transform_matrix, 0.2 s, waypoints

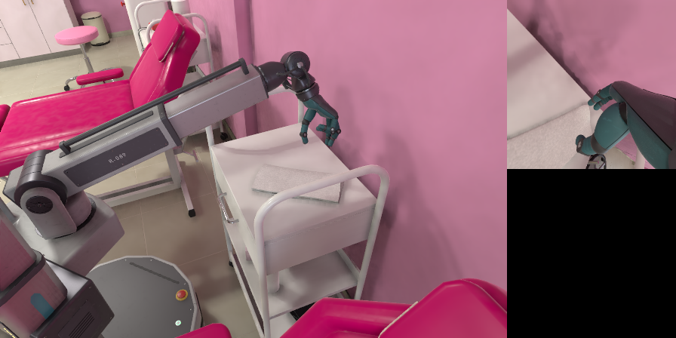R 508 -586 875, -46 -2 -89, 57 -78 -27, 60, tips 15 10 122, 24 85 123, 6 85 123, -8 32 79, -18 32 70. Camera -300 -795 1453, 68 36 -63, 42 -90 -7
matrix: 0.687 0.566 -0.456 0.508 0.629 -0.777 -0.018 -0.586 -0.364 -0.274 -0.890 0.875; gripper: 0.060; thumb: 0.015 0.010 0.122; index: 0.024 0.085 0.123; middle: 0.006 0.085 0.123; ring: -0.008 0.032 0.079; little: -0.018 0.032 0.070

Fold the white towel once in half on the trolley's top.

matrix: 0.760 0.579 -0.295 0.445 0.599 -0.800 -0.027 -0.543 -0.252 -0.156 -0.955 0.936; ring: -0.008 0.032 0.078; little: -0.017 0.033 0.071
